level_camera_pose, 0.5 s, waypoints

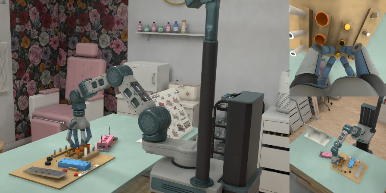R -321 631 1797, 0 100 0, -53 0 85, 29, tips 0 -24 157, 24 0 157, 0 24 157, -23 0 157. Base. Camera 1522, 1 20 98, 100 -3 0
R420658699500600500447500585029t500500500i500500500m500500500r500500500 B500500500

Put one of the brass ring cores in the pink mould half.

R420658699500600500447500585018t500506500i495500500m500495500r504500500
